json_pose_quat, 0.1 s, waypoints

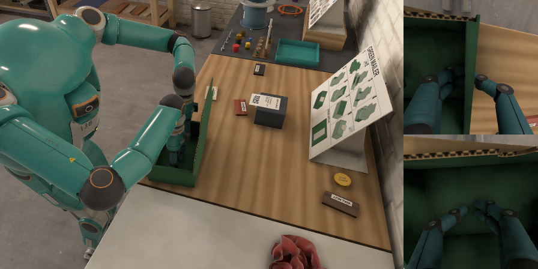R 436 -27 20, 1 3 -100, -1 100 3, 12, tips 0 -14 145, 12 14 147, -12 14 146. L 433 121 26, 0 7 -100, -3 100 7, 3, tips 0 5 143, 12 -16 144, -12 -16 144. Base. Camera 631 -620 742, -14 71 -70, 98 20 1
{"right": {"position": [0.436, -0.027, 0.020], "rotation": [0.003, -0.007, 1.000, 0.013], "gripper": 0.012, "thumb": [0.000, -0.014, 0.145], "index": [0.012, 0.014, 0.147], "middle": [-0.012, 0.014, 0.146]}, "left": {"position": [0.433, 0.121, 0.026], "rotation": [0.003, -0.013, 0.999, 0.033], "gripper": 0.003, "thumb": [0.000, 0.005, 0.143], "index": [0.012, -0.016, 0.144], "middle": [-0.012, -0.016, 0.144]}, "base": [0.000, 0.000, 0.000]}

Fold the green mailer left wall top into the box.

{"right": {"position": [0.435, -0.028, 0.008], "rotation": [-0.001, -0.007, 1.000, 0.018], "gripper": 0.019, "thumb": [0.000, -0.021, 0.148], "middle": [-0.012, 0.013, 0.147]}, "left": {"position": [0.434, 0.119, 0.017], "rotation": [-0.001, -0.013, 0.998, 0.067], "gripper": 0.000, "thumb": [0.000, -0.018, 0.129], "index": [0.012, -0.005, 0.140], "middle": [-0.012, -0.004, 0.140]}}
